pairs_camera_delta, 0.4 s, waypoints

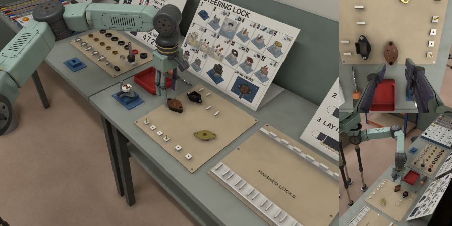R -5 -83 977, 0 74 67, -74 45 -50, 45. Base. Camera 682, 0 -73 -68

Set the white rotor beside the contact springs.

position x=-138 y=-42 z=+17 rotation rx=+0.5 ry=-1.9 rz=-1.4 | base forward=+0 left=+0 turn_left=+0.0
